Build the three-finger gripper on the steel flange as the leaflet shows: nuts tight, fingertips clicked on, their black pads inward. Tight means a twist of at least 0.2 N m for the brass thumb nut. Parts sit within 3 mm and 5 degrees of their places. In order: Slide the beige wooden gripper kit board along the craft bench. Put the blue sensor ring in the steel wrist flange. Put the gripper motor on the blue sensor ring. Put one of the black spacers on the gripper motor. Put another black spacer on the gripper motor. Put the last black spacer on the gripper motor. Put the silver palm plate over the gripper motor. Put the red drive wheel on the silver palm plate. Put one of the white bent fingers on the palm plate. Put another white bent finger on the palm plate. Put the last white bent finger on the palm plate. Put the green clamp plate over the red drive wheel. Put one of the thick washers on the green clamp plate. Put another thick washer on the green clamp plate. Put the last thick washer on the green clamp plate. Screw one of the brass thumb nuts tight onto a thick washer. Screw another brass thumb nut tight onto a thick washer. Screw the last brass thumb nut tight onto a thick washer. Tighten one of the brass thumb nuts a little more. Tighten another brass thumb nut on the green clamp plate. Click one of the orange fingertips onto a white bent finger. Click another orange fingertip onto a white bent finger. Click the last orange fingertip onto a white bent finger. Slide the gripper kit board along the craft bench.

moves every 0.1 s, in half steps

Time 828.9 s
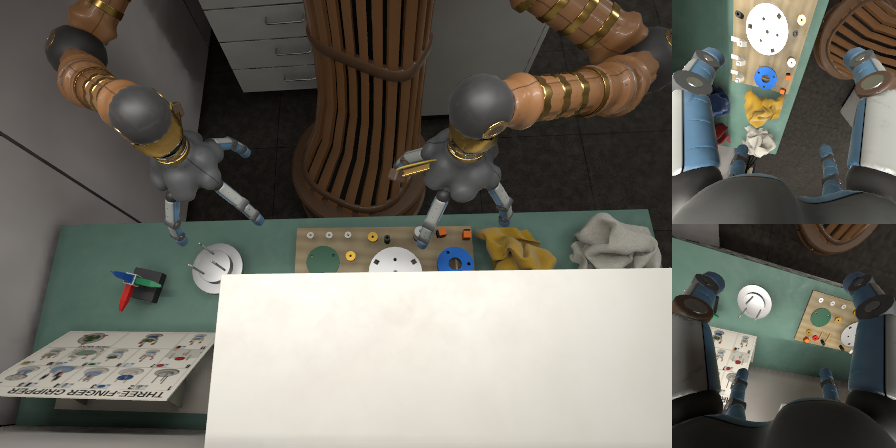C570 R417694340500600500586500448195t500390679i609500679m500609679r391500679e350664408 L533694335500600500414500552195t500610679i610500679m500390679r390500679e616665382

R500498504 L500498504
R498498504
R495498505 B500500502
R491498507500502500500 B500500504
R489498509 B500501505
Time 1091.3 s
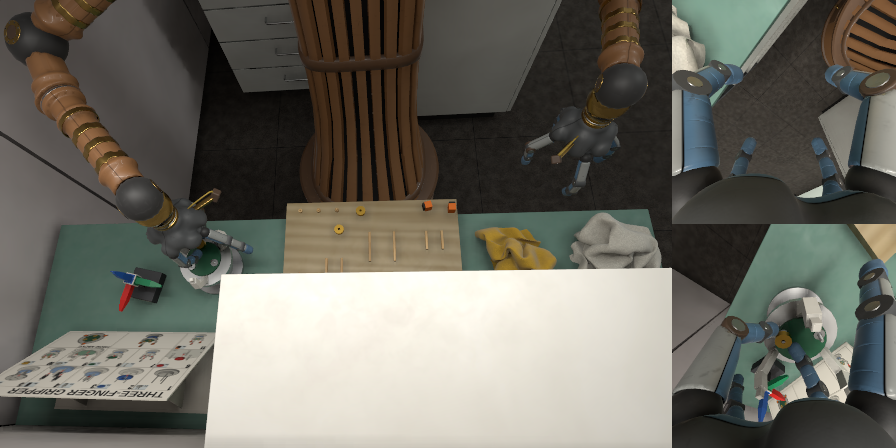C570 R389746330500600500494500400028t500476679i626500673m499523679r376500673e329661414 L613752380500600500400500502150t500585679i585500679m500416679r416500679e631688483

R500498502500402500500t500499500i514500490r484500490e488450480
R500498502500402498500r484500489
R500498502500402498500r488500491
R500498502500402500500i505500496r493500494e495456479
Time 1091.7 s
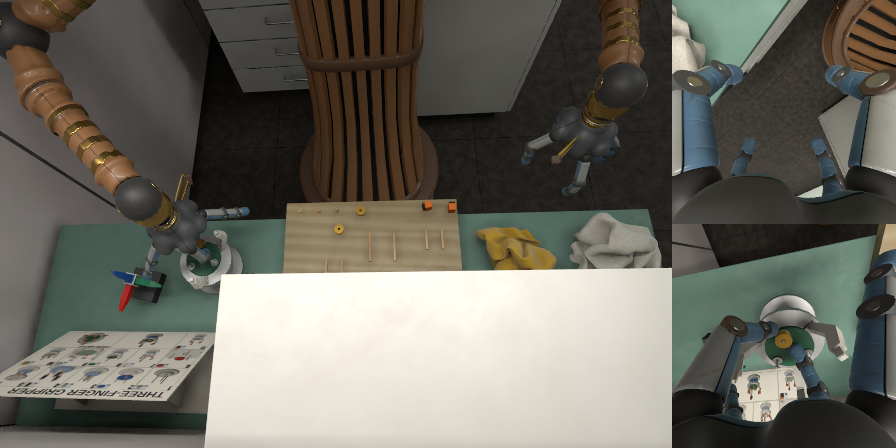C570 R389746330500600500564500424030t500475679i635500667m500525679r357500661e327651411 L613753380500600500400500502150t500585679i585500679m500416679r416500679e631688483

R500498502500404500500t500501500i511500491r495500496
R500498502500422500500t500505500m500496500
R500498502500448500500e497474490
R500498504500502500500t500505500m500495500
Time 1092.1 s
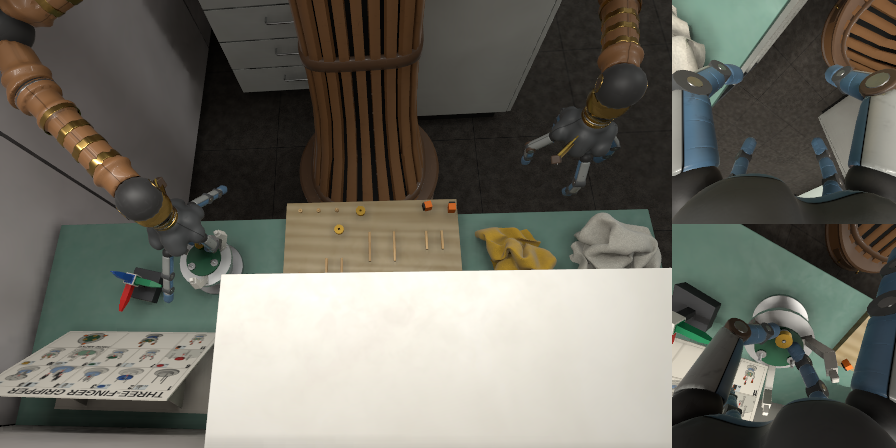C570 R389746330500600500593500463024t500479679i645500658m500522679r354500658e326643407 L613753380500600500400500502150t500585679i585500679m500416679r416500679e631688483

R500498502500562500500t500499500m500495500
R500500502498592500500t500504498i499500500m500495497r501500501
R500500502498600500500t500508495i496500503m500490494r504500504e506544517
R500498502500600500500t500511494i493500506m500485491r508500507
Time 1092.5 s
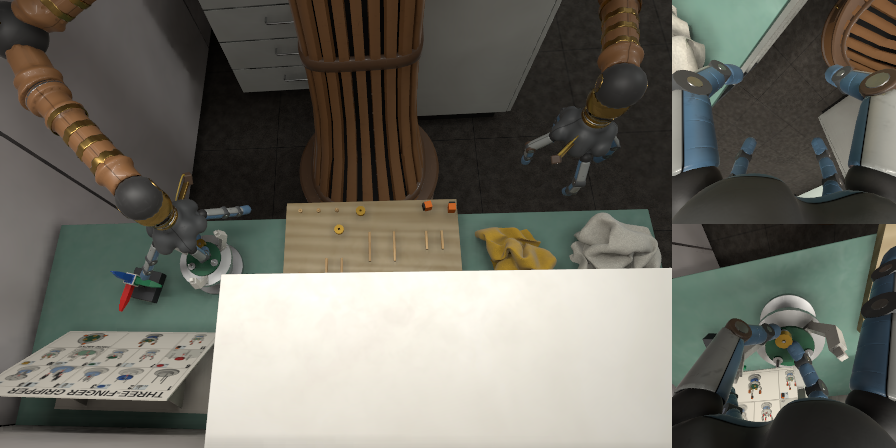C570 R389746330500600500548500412020t500480678i639500663m501519678r356500660e327650411 L613752380500600500400500502150t500585679i585500679m500416679r416500679e631688483

R500498502500598500500i493500506m499486492r508500507e508542513
R500498502500598500500t500510495i494500504m499485492r508500507
R502498502500598500500i495500504m498486492r508500506e512546516
R502496502500598500500i495500503r507500505
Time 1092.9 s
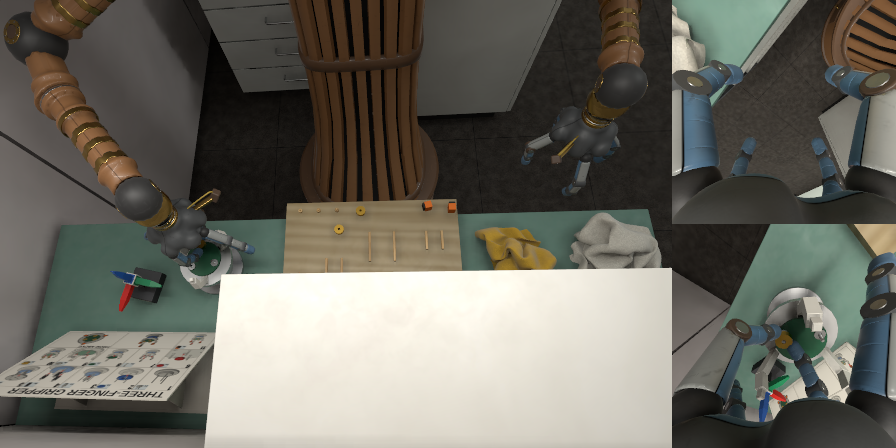C570 R389746330500600500474500403019t500481678i632500669m500519678r368500669e329661414 L613752380500600500400500502150t500585679i585500679m500416679r416500679e631688483

R500496502500598500500i494500504e516548514
R500498502500598500500t500509495i496500503m499487493r501500501
R500498502500580500500t500504498i501500500m500494497r498500499
R500498502500552500500t500499500i503500498m500501500r497500498e511524505
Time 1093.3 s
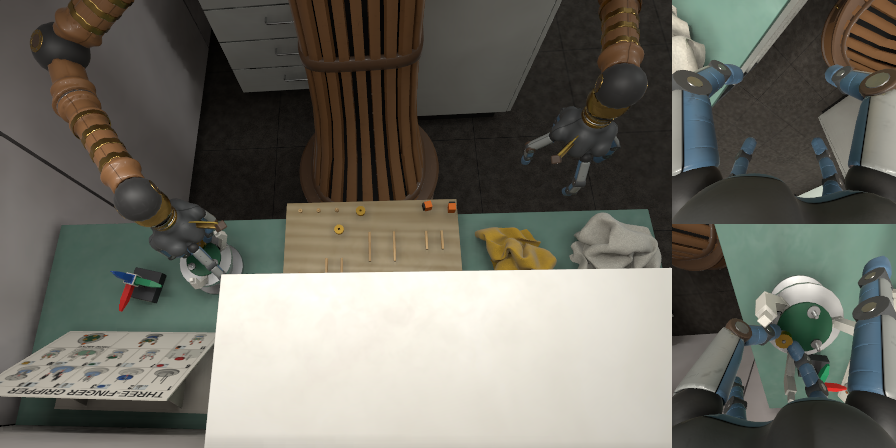C570 R389746330501600500421501439020t500480678i629500671m501520678r370500671e333672418 L613752380500600500400500502150t500585679i585500679m500416679r416500679e631688483

R500498502498496502500
R502498502498438502500t500499500i503500498m499502500
R502498502500408500500t500498500i504500497m500502500e480448479
R500498502500400500500t500497500m500502500
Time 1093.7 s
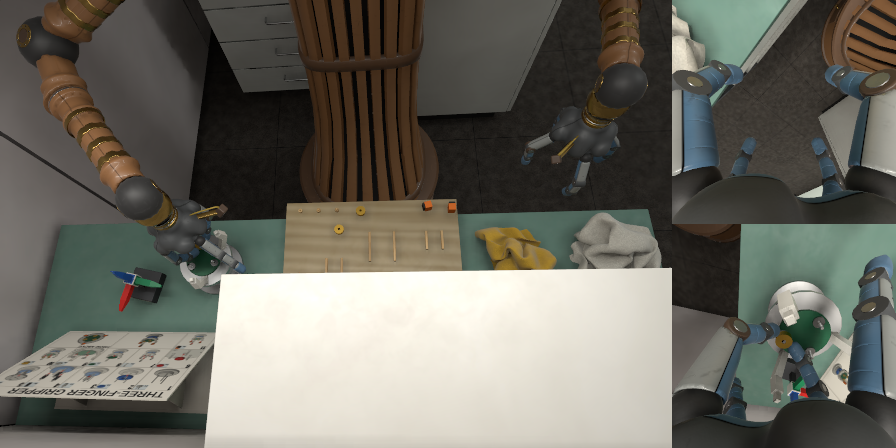C570 R389746330500600500457500410025t500478679i630500671m500523679r369500670e331666416 L613753380500600500400500502150t500585679i585500679m500416679r416500679e631688483

R500498502500400500500
R500498502500402500500r499500499e487448478
R500498502500402500500i506500496m500501500r492500494
R500498502500402500500t500499500i514500490m500502500r493500495
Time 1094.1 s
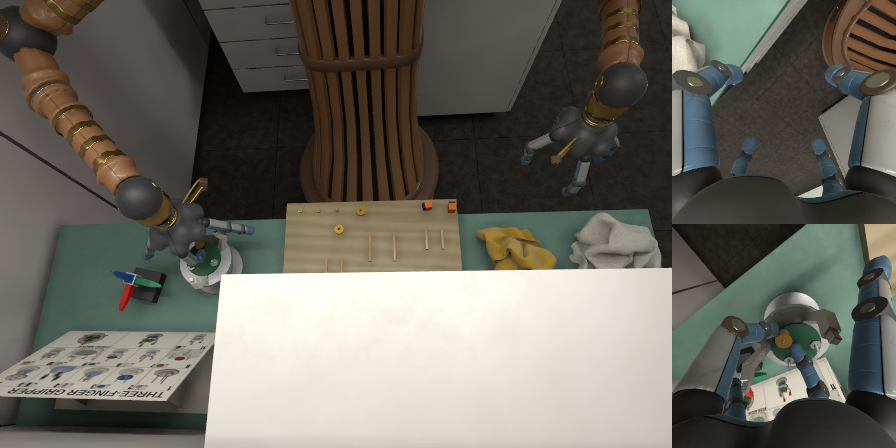C570 R389746330500600500531500405028t500476678i631500670m500524678r366500668e328655412 L613753380500600500400500502150t500585679i585500679m500416679r416500679e631688483

R500498502500402500500i511500491r487500490e495456479
R500498502500402500500i506500495r491500492
R500498502500404500500i509500492m500500501r492500493
R500498502500422500500t500504500m500496500e498466484
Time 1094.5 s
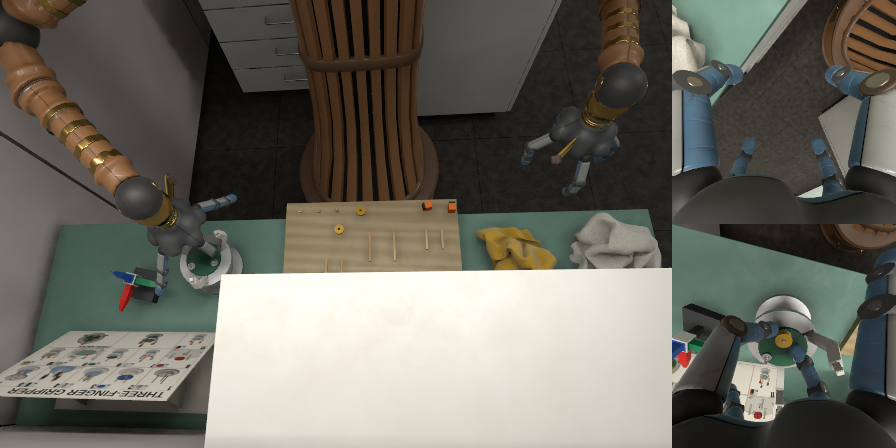C570 R389746330500600500583500444030t500475678i637500665m500525679r359500662e326646408 L613753380500600500400500502150t500585679i585500679m500416679r416500679e631688483

R500498502500448500500m500495500
R500498502500472500500t500504501m500494500
Rt500501500m500497500
Rt500504497i503500497m500494496r500500499
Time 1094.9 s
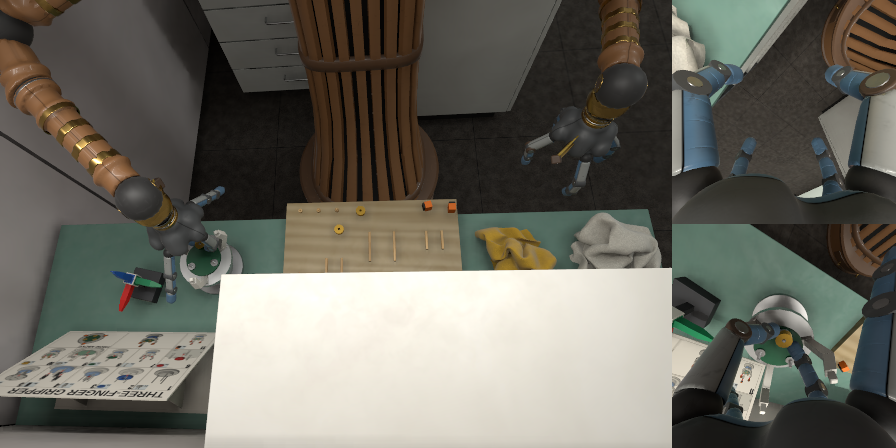C570 R389746330500600500595500468023t500478679i642500661m500521680r355500659e326642407 L613753380500600500400500502150t500585679i585500679m500416679r416500679e631688483

Rt500508495i499500501m500488493r504500503
Rt500511494i495500504m500485491r507500506
R500498502500530500500t500510495i493500505r507500505
R500498502500572500500t500510495i493500505m500485492r505500504e503528508
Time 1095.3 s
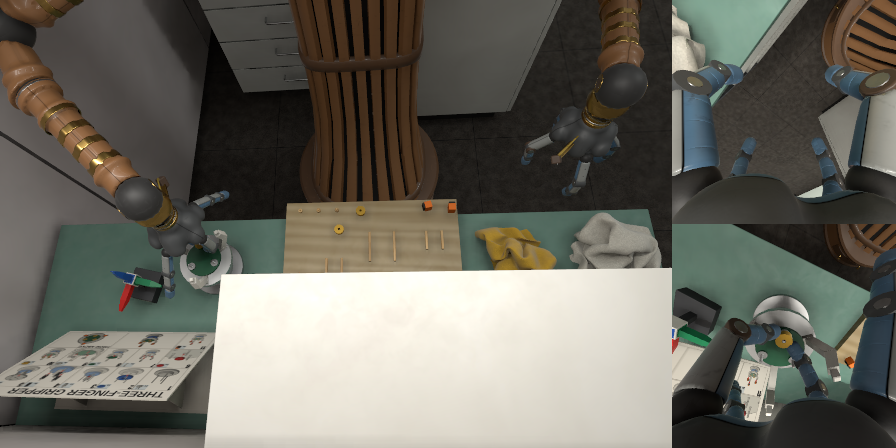C570 R389746330500600500588500452020t500480678i635500667m500520678r366500667e326643407 L613753380500600500400500502150t500585679i585500679m500416679r416500679e631688483

R500498502500594500500i492500505r505500503
R500498502500598500500i492500505r507500504
R502498502500598500500i492500505e506544517
R502498502500598500500i492500505r507500504
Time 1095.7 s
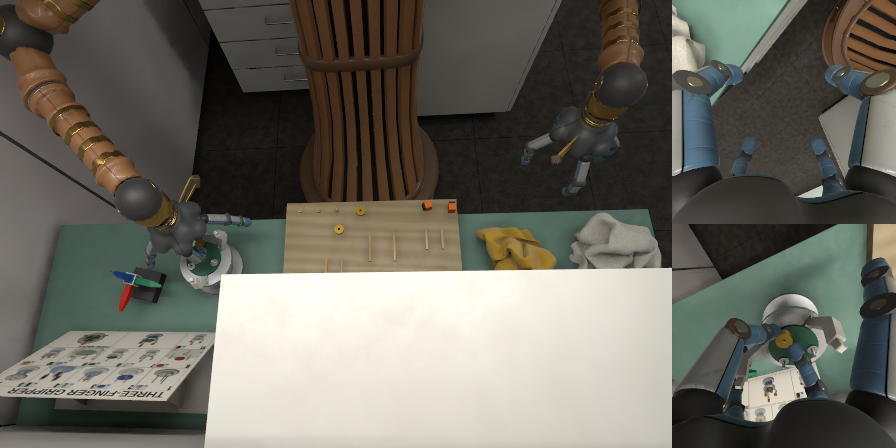C570 R389746330500600500531500405020t500480678i626500673m500520678r373500672e327653411 L613752380500600500400500502150t500585679i585500679m500416679r416500679e631688483

R502498502500598500500i494500503r508500504e508542517
R500498502498598500500
R502496502500598500500i497500501r505500503e512546516
R502498502500598500500i496500502r505500502
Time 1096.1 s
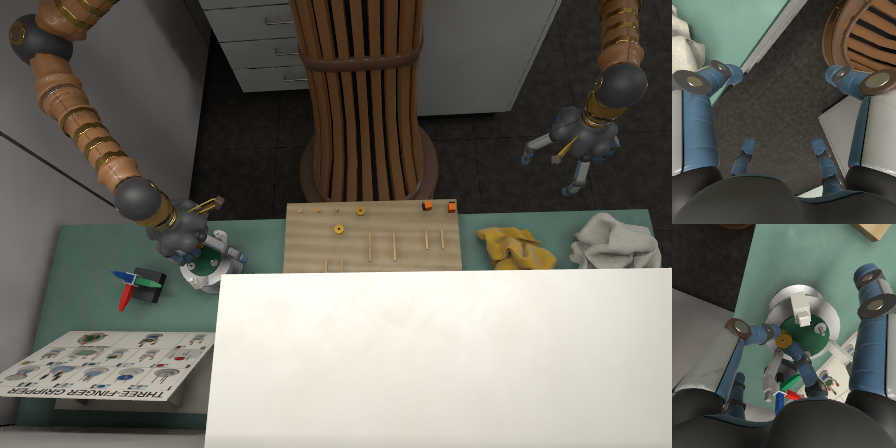C570 R389746330501600500457500410020t500480678i620500675m499520678r381500676e330663415 L613753380500600500400500502150t500585679i585500679m500416679r416500679e631688483

R502498502500598500500t500509496m501487493e518550514
R502498502500580500500t500504498i499500500m500494497r501500500
R502498502500552500500t500500499i503500499m500501500r496500498
R500498502500496502500t500499500m500501500
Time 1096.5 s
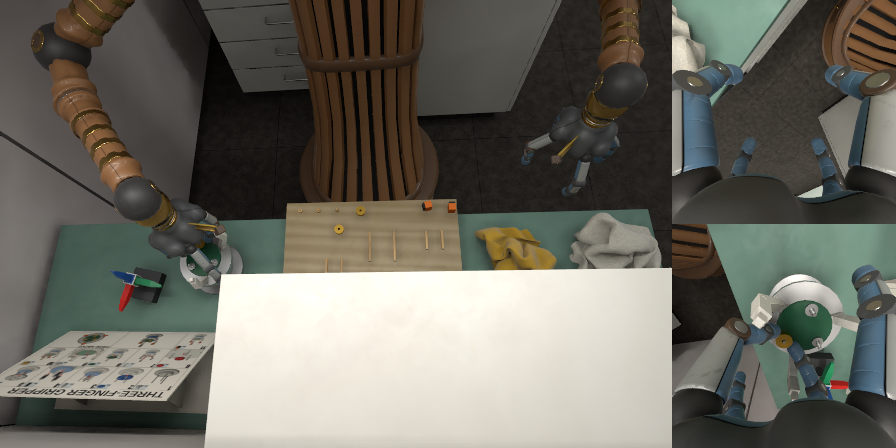C570 R389746330501600500419501441023t500479678i620500676m499522679r382500676e333672419 L613752380500600500400500502150t500585679i585500679m500416679r416500679e631688483

R500498502498438502500t500498500i502500499m500501500e486462484
R500498502498408500500t500498500m500501500r499500500
R500498502500400500500t500498500m500502500
R500498502500400500500i509500495m500502500r492500496e487446474
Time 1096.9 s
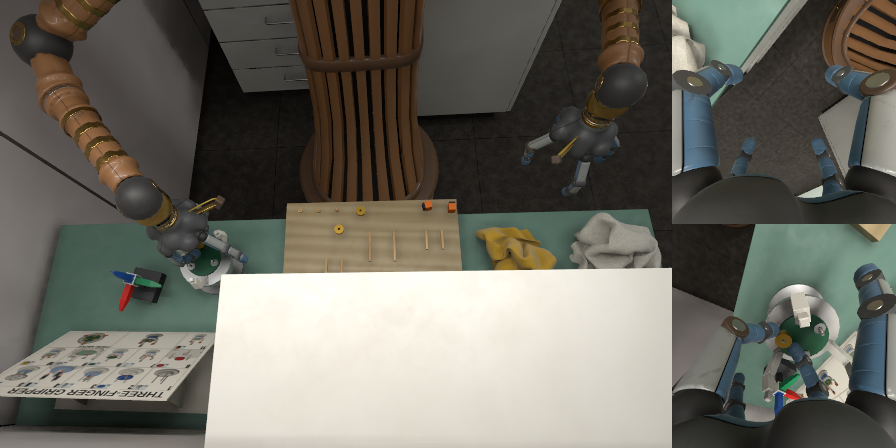C570 R389746330500600500475500403026t500477678i621500675m499523679r379500675e330663416 L613753380500600500400500502150t500585679i585500679m500416679r416500679e631688483

R500500502500402500500t500499500i513500492m500502500r487500492
R500498502500402500500t500499500i516500489r484500490
R500498502500402500500i515500489r484500489e493454479
R500498502500402500500i511500492m501501500r488500491
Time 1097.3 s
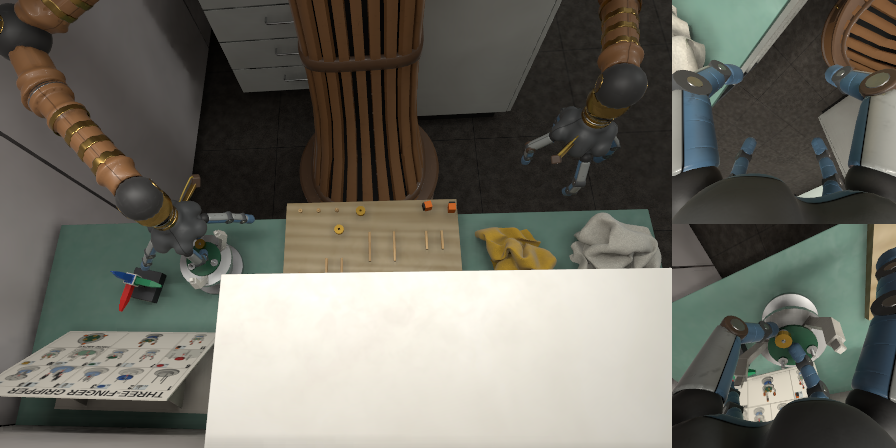C570 R389746330500600500540500409029t500476678i637500664m499524679r362500665e327652411 L613752380500600500400500502150t500585679i585500679m500416679r416500679e631688483

R500498502500402500500t500499500i507500494r493500494
R500498502500404500500t500500501i505500496m500499500r496500496e497458479
R500498502500422500500t500504500m500495500
R500498504500448500500
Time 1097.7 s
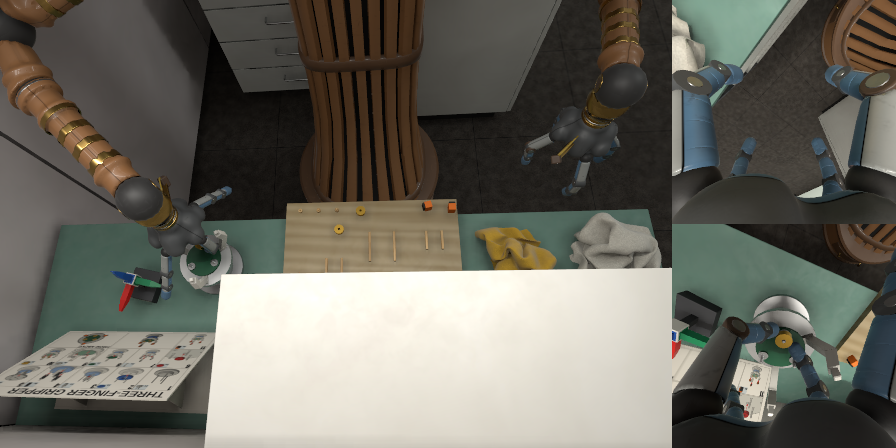C570 R389746330500600500592500460025t500478679i647500657m500522679r358500661e326643407 L613753380500600500400500502150t500585679i585500679m500416679r416500679e631688483

R500498502500502500500t500505500m500495500
R500498502500562500500t500501500m500498499e503524506
R500498502500594500500t500505497i498500502m500492495r498500498
R500498502500600500500t500508494i493500506m500487492r502500502e504542517
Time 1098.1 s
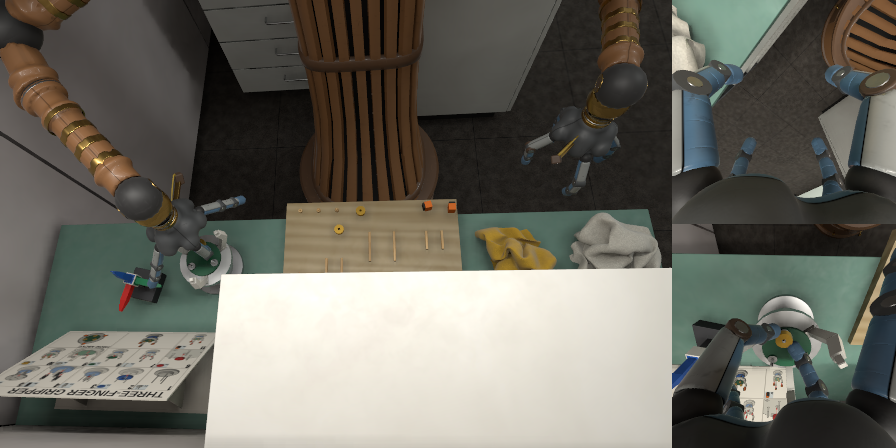C570 R389746330500600500564500423020t500480678i645500658m501520678r359500662e326647409 L613752380500600500400500502150t500585679i585500679m500416679r416500679e631688483

R500500502500598500500t500510494i491500507m499485491r506500505
R502498502500598500500t500509495i492500507m499486492r507500505e508544515
R502498502500598500500i492500506r508500506
R500498502500598500500i492500506m499487493r506500504e510544517
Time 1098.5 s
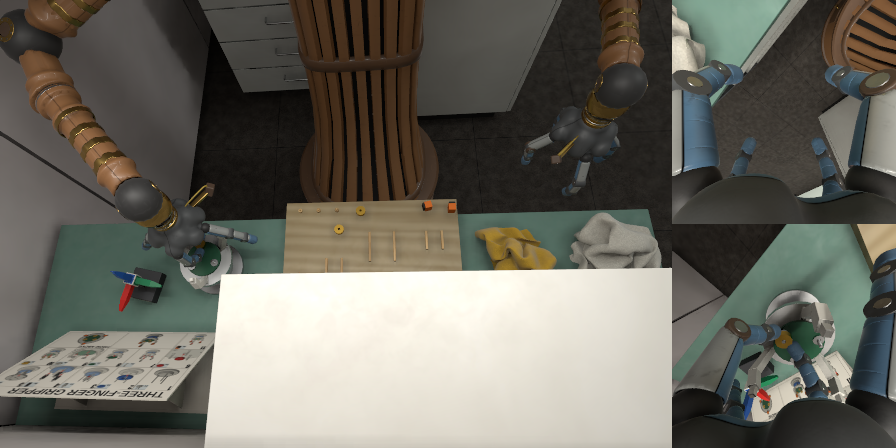C570 R389746330500600500493500400019t500480677i635500667m501519677r367500668e328658413 L613752380500600500400500502150t500585679i585500679m500416679r416500679e631688483

R500496502498598500500i492500505r506500504
R502498502500598500500i492500505e514548518
R502498502500598500500t500508496m499488494r504500502
R502498502500580500500t500504498i501500500m499494497r501500500
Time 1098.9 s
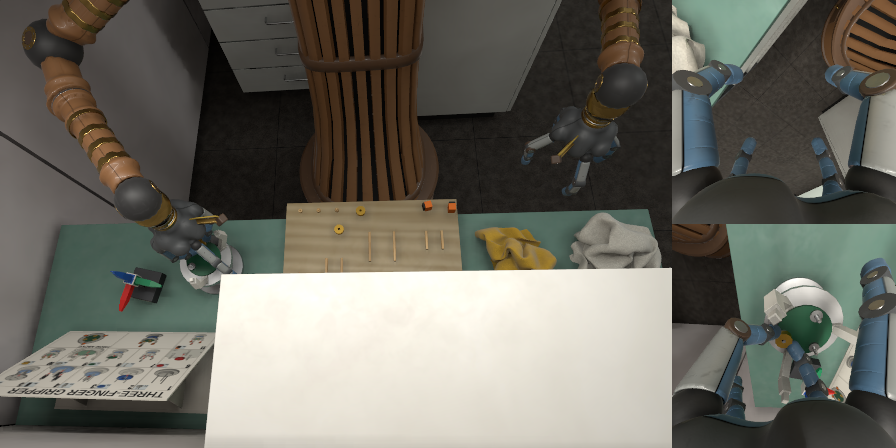C570 R389746330501600500427501431019t500480678i626500672m500519678r373500672e332668417 L613752380500600500400500502150t500585679i585500679m500416679r416500679e631688483

R502498502500552500500t500499500i504500497m501500500r497500498e511524505
R500498502500496502500m500501500
R500498502500438502500t500498500i503500498m500501500
R502498502500408500500i505500497m500501500e482452480
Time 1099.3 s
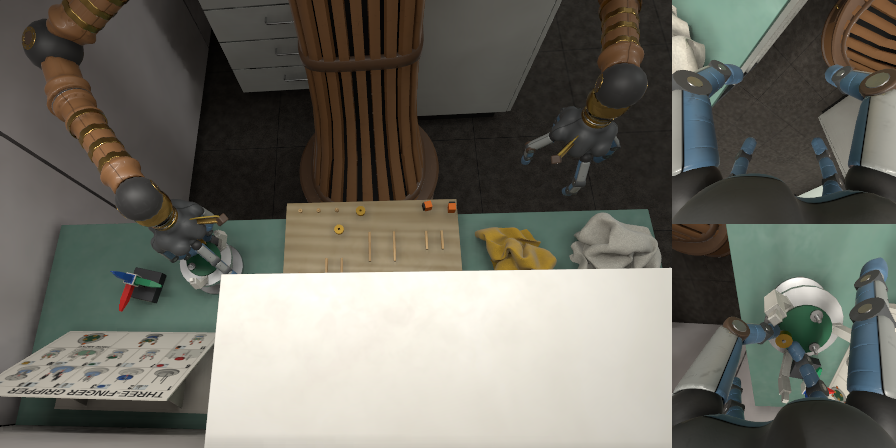C570 R389746330500600500440500420023t500478678i628500672m501521678r370500670e332668417 L613753380500600500400500502150t500585679i585500679m500416679r416500679e631688483

R502498502500400500500m500501499
R500498502500400500500e484448480
R498498502500402500500i500500499
R498498502500402500500i502500498m500501500r497500498e490454481
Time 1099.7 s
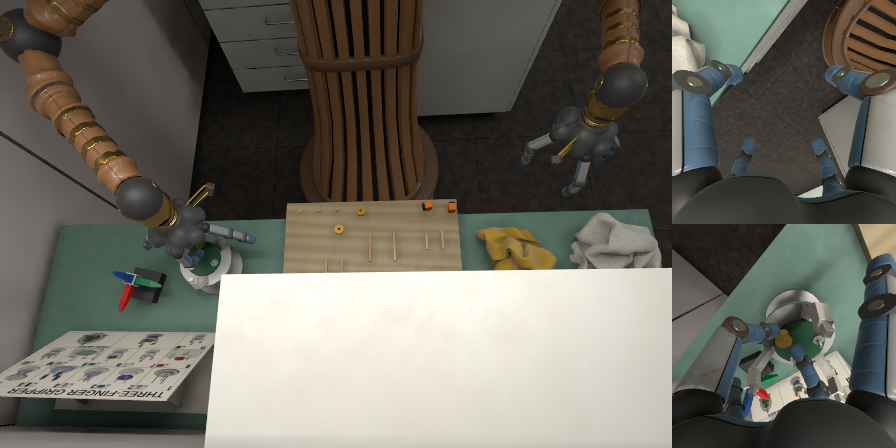C570 R389746330500600500513500401024t500478678i631500670m501522677r370500670e328657413 L613753380500600500400500502150t500585679i585500679m500416679r416500679e631688483

R500500502500402498500t500498501i508500494m500502501r492500494
R500498502500402498500i509500493r491500493e492452481
R500498502500402500500
R500498502500404500500t500500501i508500493m499501501r491500492
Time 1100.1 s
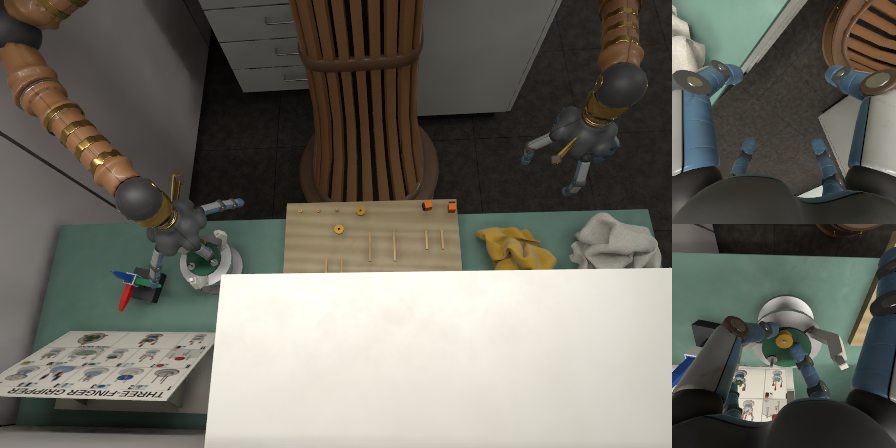C570 R389746330500600500578500437028t500476679i640500663m501523678r361500663e326647409 L613753380500600500400500502150t500585679i585500679m500416679r416500679e631688483

R502498502500422500500t500504500i507500494m499497501
R500498502500448500500t500505500e500476488
R500498502498472500500t500506500m500495500
Rt500502499m500497499r499500500
